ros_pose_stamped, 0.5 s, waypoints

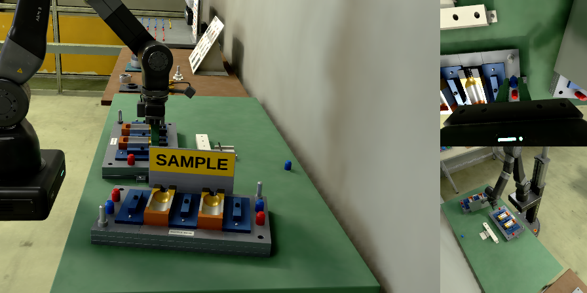R 420 2 952, 1 -1 -100, 0 -100 1, 18. Base. Camera 423 -1146 1412, 13 92 -37, 99 -12 6
pose: {position: {x: 0.4200, y: 0.0021, z: 0.9520}, orientation: {x: 1.000, y: 0.001, z: 0.003, w: 0.003}}
gripper: {position: 0.0176}
base: {forward: 0.0000, left: 0.0000, turn_left: 0.000}

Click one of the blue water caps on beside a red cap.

pose: {position: {x: 0.4135, y: 0.0060, z: 0.9361}, orientation: {x: 1.000, y: 0.001, z: 0.002, w: 0.002}}
gripper: {position: 0.0000}
base: {forward: -0.0001, left: 0.0000, turn_left: 0.000}
